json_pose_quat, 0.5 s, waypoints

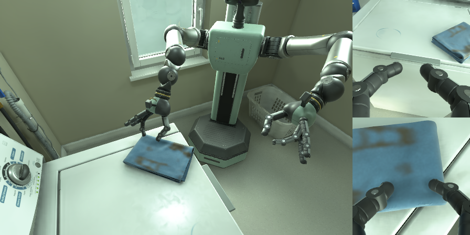R 863 -169 975, 65 -6 -76, -4 -100 4, 44, tips 0 -31 145, 23 103 129, 0 30 147, -23 102 130. L 827 235 1086, 73 -57 -38, -62 -79 0, 22, tips 0 20 145, 23 -103 129, 0 -19 147, -23 -101 131. Camera 1307 129 1537, -68 -29 -67, -37 93 -3
{"right": {"position": [0.863, -0.169, 0.975], "rotation": [0.028, 0.937, -0.011, 0.348], "gripper": 0.044, "thumb": [0.000, -0.031, 0.145], "index": [0.023, 0.103, 0.129], "middle": [0.000, 0.030, 0.147], "ring": [-0.023, 0.102, 0.130]}, "left": {"position": [0.827, 0.235, 1.086], "rotation": [0.181, 0.785, -0.271, 0.527], "gripper": 0.022, "thumb": [0.000, 0.020, 0.145], "index": [0.023, -0.103, 0.129], "middle": [0.000, -0.019, 0.147], "ring": [-0.023, -0.101, 0.131]}}

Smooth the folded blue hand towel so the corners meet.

{"right": {"position": [0.909, -0.175, 0.991], "rotation": [0.077, 0.892, 0.041, 0.444], "gripper": 0.045, "thumb": [0.000, -0.032, 0.145], "index": [0.023, 0.103, 0.128], "ring": [-0.023, 0.103, 0.129]}, "left": {"thumb": [0.000, 0.021, 0.145], "index": [0.023, -0.102, 0.128], "ring": [-0.023, -0.104, 0.128]}}
